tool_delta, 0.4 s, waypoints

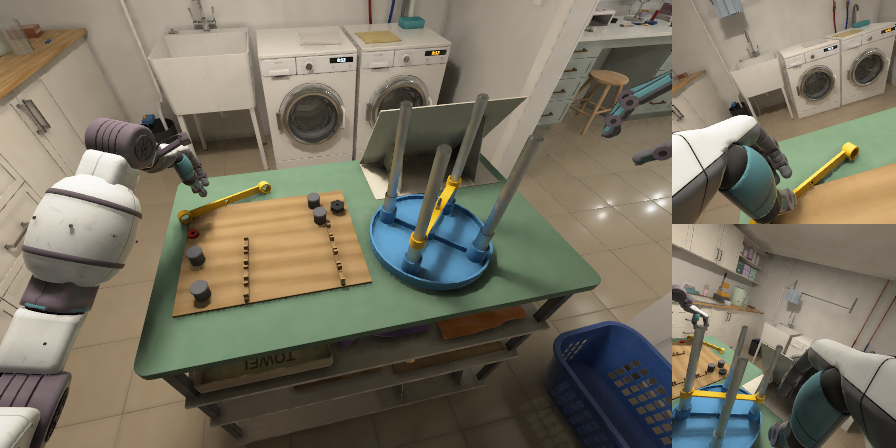R 490 265 452, -37 92 15, -49 -33 81, 41, tips 21 27 153, 30 88 155, 6 89 154. L -356 506 634, 25 96 9, 33 0 -95, 16, tips 21 -40 153, 30 -76 154, 6 -77 154. Base. Head 6 46. Camera 618, 0 72 70, 100 0 0

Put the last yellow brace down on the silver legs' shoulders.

R499500500500500500500t500500500i500500500m500500500 L531468554495485469513t500506500i500494500m500494500 B500500500
